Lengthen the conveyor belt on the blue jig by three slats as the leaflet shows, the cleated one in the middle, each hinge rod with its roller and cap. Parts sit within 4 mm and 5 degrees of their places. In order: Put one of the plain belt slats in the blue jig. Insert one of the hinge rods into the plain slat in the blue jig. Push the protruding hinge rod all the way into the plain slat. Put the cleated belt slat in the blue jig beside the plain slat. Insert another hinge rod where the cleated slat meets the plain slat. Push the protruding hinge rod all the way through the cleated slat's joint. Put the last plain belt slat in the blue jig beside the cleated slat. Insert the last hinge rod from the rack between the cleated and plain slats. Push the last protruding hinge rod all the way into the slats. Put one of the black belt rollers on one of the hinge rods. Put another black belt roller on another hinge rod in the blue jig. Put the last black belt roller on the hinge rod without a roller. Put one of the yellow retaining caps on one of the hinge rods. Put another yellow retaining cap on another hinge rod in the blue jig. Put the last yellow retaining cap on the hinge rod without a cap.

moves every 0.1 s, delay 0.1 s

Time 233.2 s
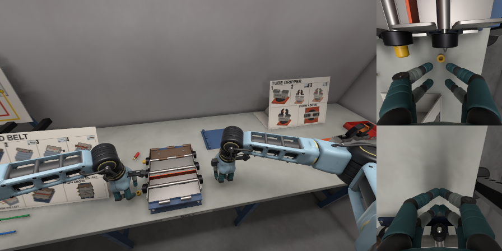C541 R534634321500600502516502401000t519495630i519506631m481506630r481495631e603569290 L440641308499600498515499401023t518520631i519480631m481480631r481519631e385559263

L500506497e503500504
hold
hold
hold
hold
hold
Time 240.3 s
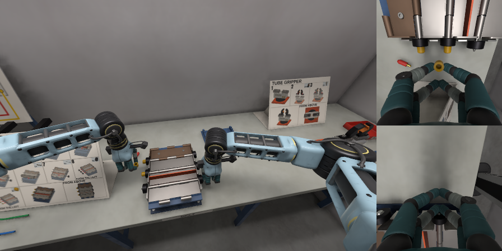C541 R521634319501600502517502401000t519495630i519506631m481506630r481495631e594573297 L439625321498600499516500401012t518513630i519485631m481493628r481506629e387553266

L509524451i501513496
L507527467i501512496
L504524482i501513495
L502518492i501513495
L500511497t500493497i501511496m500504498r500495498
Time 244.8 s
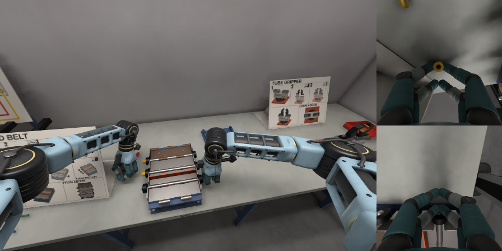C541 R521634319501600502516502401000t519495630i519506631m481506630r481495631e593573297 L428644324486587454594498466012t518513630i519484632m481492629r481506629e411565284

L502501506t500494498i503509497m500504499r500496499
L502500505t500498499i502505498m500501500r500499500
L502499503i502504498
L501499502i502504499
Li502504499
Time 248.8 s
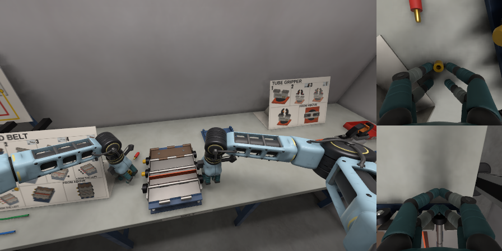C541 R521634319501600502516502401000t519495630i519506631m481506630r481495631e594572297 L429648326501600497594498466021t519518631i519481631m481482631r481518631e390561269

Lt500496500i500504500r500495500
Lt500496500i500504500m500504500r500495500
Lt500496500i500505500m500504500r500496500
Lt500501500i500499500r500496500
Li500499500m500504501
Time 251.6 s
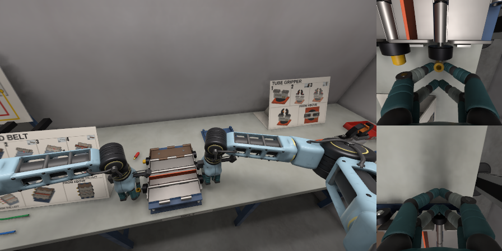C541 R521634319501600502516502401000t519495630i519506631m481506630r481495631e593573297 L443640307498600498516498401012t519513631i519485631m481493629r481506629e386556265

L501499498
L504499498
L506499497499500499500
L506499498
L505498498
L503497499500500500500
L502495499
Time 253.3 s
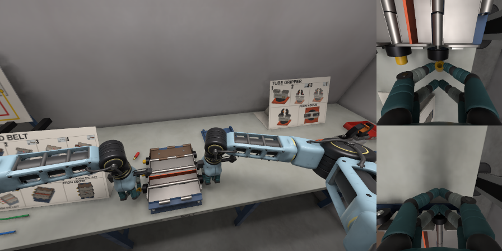C541 R521634319501600502517502401000t519495630i519506631m481506630r481495631e594573297 L445636306499600497517497401009t519512630i519487631m481493629r481506629e386555265

hold
hold
L500499500
L500498500
L500497501
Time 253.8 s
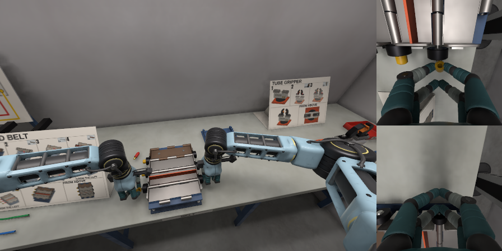C541 R521634319501600502516502401000t519495630i519506631m481506630r481495631e594573297 L444636306499600497517497401010t519513631i519487631m481493629r481506629e386555265

L500497501501499500500
L501497501
hold
L502498500
hold
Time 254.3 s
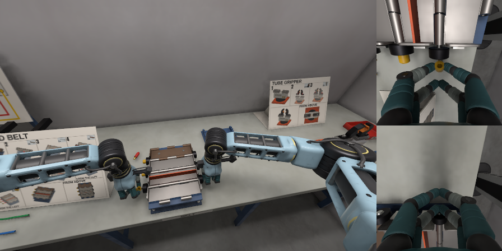C541 R521634319501600502517502401000t519495630i519506631m481506630r481495631e594573297 L444635306499600498517498402011t519514631i519486631m481493629r481506629e386555265

L500499499
L498500499
L497501499
L496501498
L496501498
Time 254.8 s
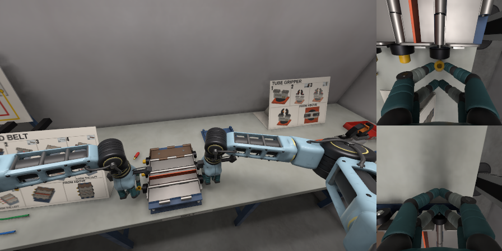C541 R521634319501600502517502401000t519495630i519506631m481506630r481495631e593573297 L444635306499600498517498402012t519514631i519486631m481493629r481506629e386555265

hold
hold
hold
hold
L500500499499500504500
L502500499498501510500e514495517
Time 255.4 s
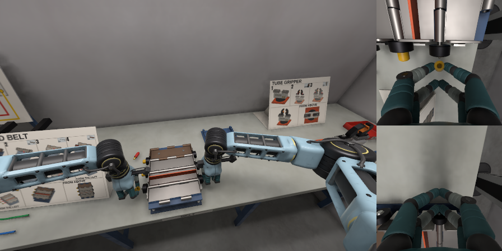C541 R521634319501600502517502401000t519495630i519506631m481506630r481495631e594573297 L443636306498600498517498402012t519514631i519486631m481493629r481506629e386555264

L503500499497501515500
L505500500497500518500
L505500500498500515500
L505500500499500510500
L504500499
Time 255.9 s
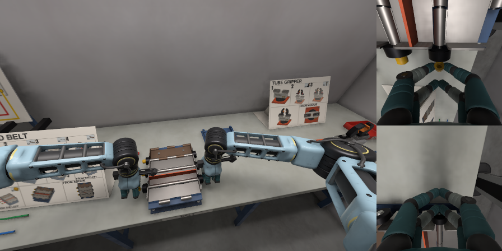C541 R520633319501600502517502401000t519495630i519506631m481506630r481495631e593572297 L444635306480598494517498402012t519514631i519486631m481493629r481506629e394553273

L504500499
L505500499
L505500500
L504499500
L503498500
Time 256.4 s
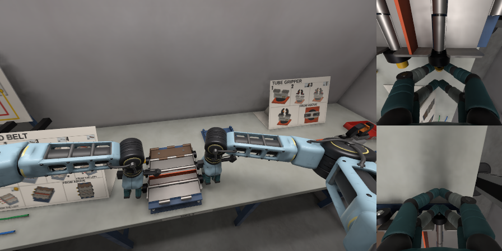C541 R521633319501600502516502401000t519495630i519506631m481506630r481495631e593572297 L446635307478597494517498402012t519514631i519486631m481493629r481506629e396553275

L502497499
L502497499
L502496499
L501496499
L501496499
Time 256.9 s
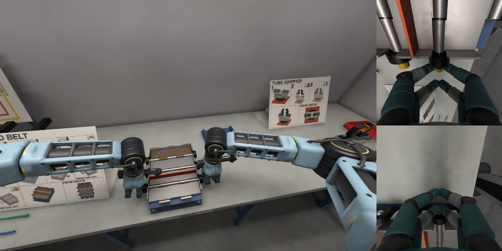C541 R521633319501600502516502401000t519495630i519506631m481506630r481495631e594572297 L446634307478597494517498402012t519514631i519486631m481493629r481506629e396553275

L501497499
hold
L502499500
hold
hold
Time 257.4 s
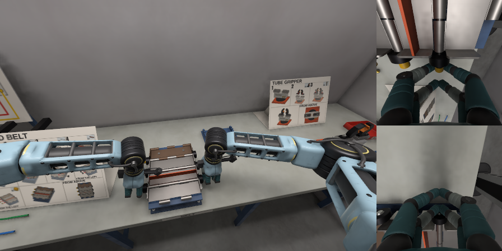C541 R521633319501600502517502401000t519495630i519506631m481506630r481495631e594572297 L447634307478597494517498402012t519514631i519486631m481493629r481506629e396552275

L501499499
hold
hold
Lt500491497m500506498r500494498
Lt500486494i500519491m500512494r500488494
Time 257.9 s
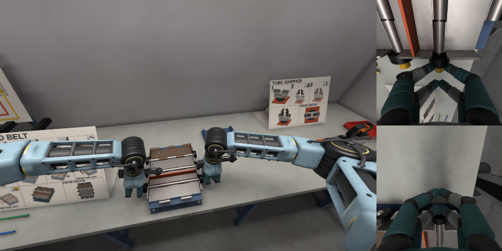C541 R521633319501600502516502401000t519495630i519506631m481506630r481495631e594572297 L447634307478597494517498402012t519514631i519486631m481493629r481505629e396552275

L501498499t500484493i500523489m500515492r500485492
L502498499m500515492
hold
L504498499r500485492
L505499499
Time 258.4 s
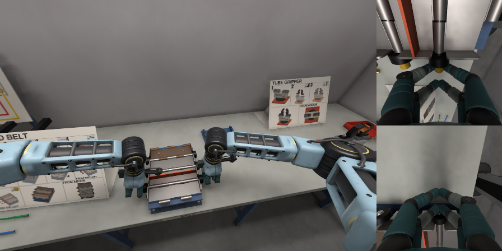C541 R521633319501600502516502401000t519495630i519506631m481506630r481495631e594572297 L447634307478597494517498402011t519513631i519486631m481494629r481505629e397552276

L506499500
L507499500
hold
hold
hold
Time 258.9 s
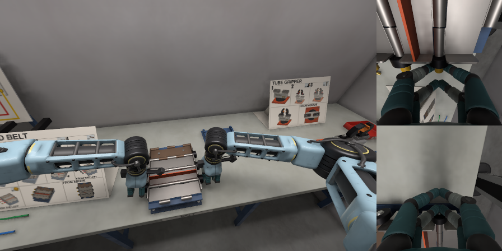C541 R521633319501600502516502401000t519495630i519506631m481506630r481495631e594572297 L449634307478597494517498402011t519513631i519486631m481494629r481505629e398553277

L504499499
L505499500
L505498499
hold
L504497499
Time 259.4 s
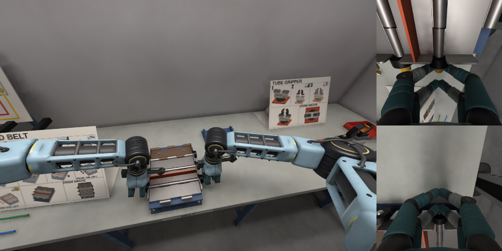C541 R521633319501600502516502401000t519495630i519506631m481506630r481495631e594572297 L449634307478597494517498402011t518513631i519486631m481494629r481505629e399553277

hold
hold
L505496499500500502500
L506495499499501505500
L506495500499501507500
L506496500499501508500
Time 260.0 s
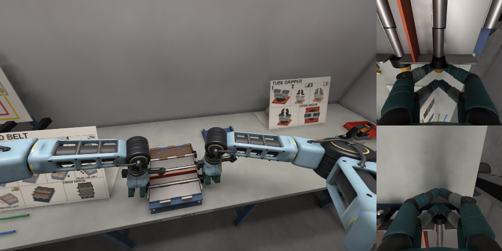C541 R521633319501600502516502401000t519495630i519506631m481506630r481495631e594572297 L449634307475597493517498402011t518513631i519485631m481494629r481505629e401552278

L506496500499500508500
L506497500499500507500
Li499524488
hold
hold
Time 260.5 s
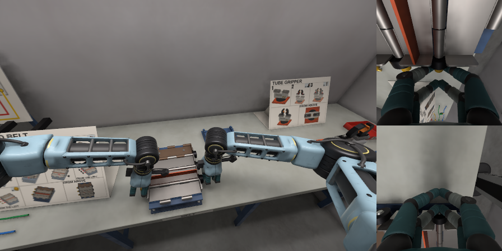C541 R521633319501600502516502401000t519495630i519506631m481506630r481495631e594572297 L449633307466594492518498402011t518513631i519486631m481494629r481505629e405552281

Li499524488
Li499524488
Li499524488
Lt500489496i499518492m500511494r500489494
Lt500496499i500506498m500504498r500496498
L504499500t500501500i500499500m500499500r500501500
L503499500t500503500i500497500m500497500r500503500
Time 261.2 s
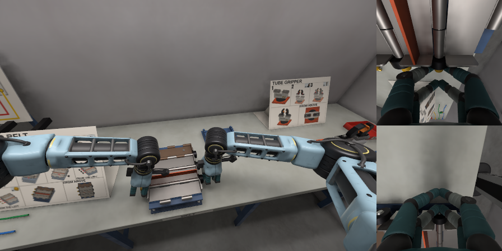C541 R521633319501600502516502401000t519495630i519506631m481506630r481495631e594572297 L449633307465593492518498402013t518514631i519484632m481493629r481506629e405552281

L501499500501501497500t500505499i500495499m500495500r500505500
L497499499502501492500t501508499i500493499m500491501r500511501
L491500497502501487500t501508500m500490502r500511502
L486501496503500482500t501506501r500509502
L482503496503500480500i500501500m500495501r500506501
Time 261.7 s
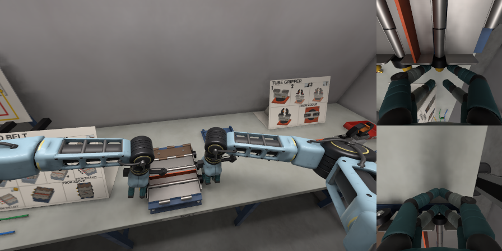C541 R520633319501600502517502401000t519495630i519506631m481506630r481495631e593572297 L447633307475597494517498401030t519523631i519477631m481482630r481517630e398552277

L482504496503500480500t500498500
L484504496503500482500i500502500e469504467
Re499497501 L489503497502500487500t500497500
L494502498502500491500
hold
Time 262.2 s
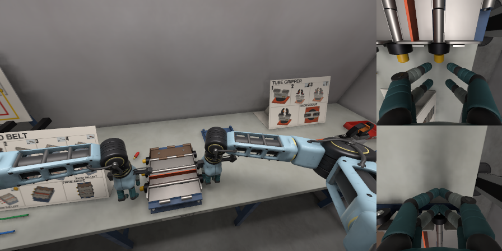C541 R521633319501600502516502401000t519495630i519506631m481506630r481495631e594572298 L443635306497600497516498401026t519521631i519479631m481480631r481521631e386553265

hold
hold
hold
L498500499500499500500t500495500i500505500m500504500r500496500
L497502500499499500500
Lt500495500i500505500m500504500r500496500
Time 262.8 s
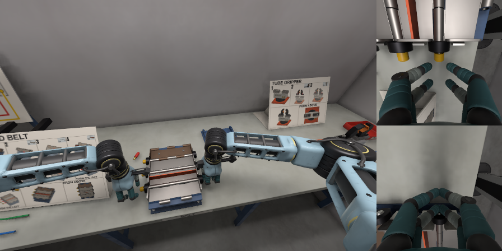C541 R521634319501600502517502401000t519495630i519506631m481506630r481495631e593572298 L443636306499600498516498401021t519518631i519481631m481482631r481519631e385554264

L499502500t500495500i500505500m500504500r500496500
L503501499t500495500i500505500m500504500r500496500
L506500499t500495500i500505500m500504500r500496500
L507500500t500495500i500505500m500504500r500496500
L507499501t500495500i500505500m500504500r500496500
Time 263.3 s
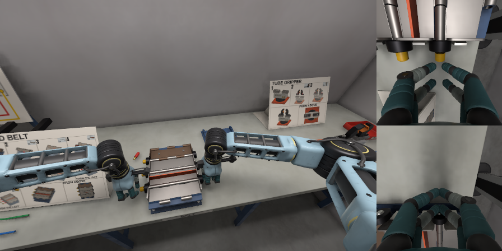C541 R521634319501600502517502401000t519495630i519506631m481506630r481495631e593572298 L443637306499600497517497401006t519511631i519488631m481487631r481513631e386554265

L505499501t500495500i500505500m500504500r500496500
L503498500i500505500m500504500r500496500
L502498500t500496499m500504500r500496500
L502497500i500504499m500504500r500496500
Lm500501500r500499500
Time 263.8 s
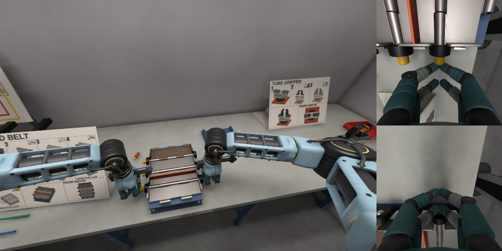C541 R521634319501600502516502401000t519495630i519506631m481506630r481495631e594572298 L445636307499600497517497401000t518507632i519492632m481493631r481508631e387554266

L502497499t501491496i500512494m500508496r500491496
L501497499t501486493i500520490m500516491r500483491
Lt501483491i500523487m500521488r500479488
hold
hold
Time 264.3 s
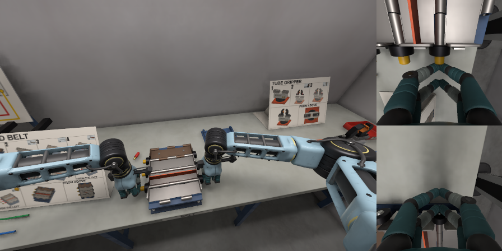C541 R521634319501600502516502401000t519495630i519506631m481506630r481495631e594572298 L445636307499600497517497401000t518505631i519494631m481495630r481505630e387554266

R502499499t500510495i500484492m500484492r500516492 L498499499t500482490i500526484m500523486r500477486
R504499499t500516491i500475484m500475485r500525484 L495497498t500478486i500531478m500528480r500472480
R506499500t500520487i500469478m500469478r500531478 L492487498i500532477m500529479r500471479
R508498500t500520488 L490475497t500479487i500531478m500528480r500472480
R510488500t500520488r500531478 L488464492t500493495i500517489m500514491r500486491
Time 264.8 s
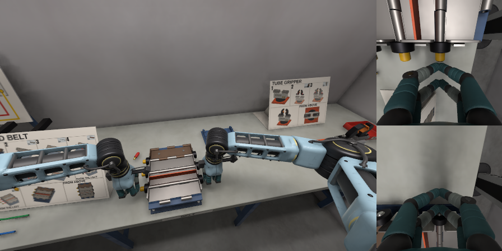C541 R522634319501600502516502401000t519496630i519505630m481505630r481495631e595572297 L443633306499600497517497401000t518504630i519494631m481495630r481505630e385553264

R512475498t500519489i500470479m500471480r500530479 L487457487t500498497i500508495m500506496r500494496
R516457493t500505496i500484490m500485490r500516490 L485449480t500518500i500483500m500483501r500517501
R519445488t500501499i500494496m500494496r500506496 L484444477t500530501i500469501m500471502r500529502
R521442484t500484501i500518500m500518500r500482500 L486450478t500537502i500459502m500459502r500540502
R519447484t500472501i500529501m500529501r500472501 L489462483t500539500i500458500m500458500r500542500
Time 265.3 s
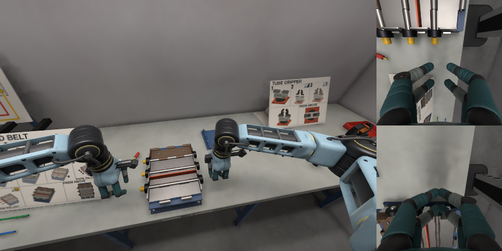C541 R528619317500600503516503401001t519491630i519507630m481508630r481492630e601566294 L437615300499600498517498401048t518534632i519469632m481470632r481530632e379547253

R515459486t500464501i500541501m500541501r500459501 L494478489t500529500i500468500m500467500r500532500
R510471490t500462500i500543500m500542500r500457500 Li500477499m500477499r500523499
R506483493t500466500i500533500m500532500r500467500 Lt500509499
R503491496i500522499m500521499r500477498 Lt500505499
Ri500512499m500512499r500488499 L500499499
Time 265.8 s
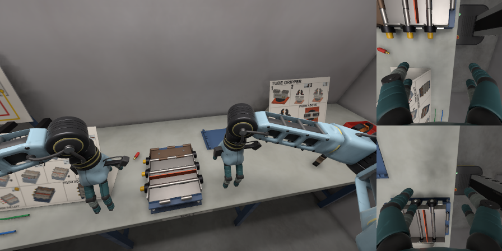C541 R532608314500600503516503401108t519436632i519561632m481560632r481439632e605562291 L435609298499600497517497401112t518565631i519434632m481434631r481566632e378546250

Rr500495499
Ri500502500
hold
hold
hold
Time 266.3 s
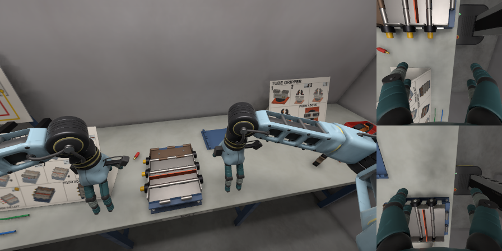C541 R532607313501600502516502401112t519433631i519566631m481566631r481434631e604562291 L435609298499600497517497401112t518566631i519434632m481434631r481566632e378546250

hold
hold
hold
hold
hold
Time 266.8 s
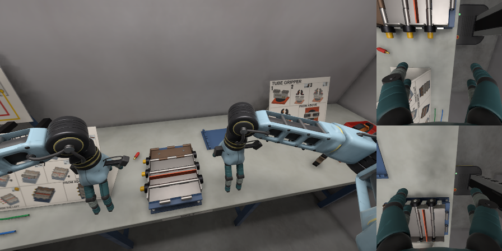C541 R532607313501600502516502401112t519433631i519566631m481566631r481434631e604562291 L435609298499600497517497401112t518566631i519434632m481434631r481566632e378546250

done
